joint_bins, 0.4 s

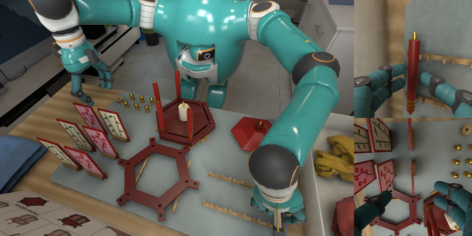R joints 126 62 -69 84 105 -106 -127, 552 -177 1020, 0 0 -100, -100 -1 0, 60, tips 0 -39 145, 12 38 147, -12 38 147. L joints 108 53 -73 52 -106 99 -67, 659 353 838, -5 34 -94, 0 -94 -34, 21, tips 0 19 145, 12 -18 147, -12 -18 146. Torso joints 369. Base. Camera 848 190 1340, -62 -27 -74, -33 94 -7

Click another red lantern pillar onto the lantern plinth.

128 128 128 128 128 128 128 122 128 128 128 128 128 128 128 128 128 127 129 128 129 128 127 128 42 128 128 128 128 128 128 128 128 128 128 128 128 128
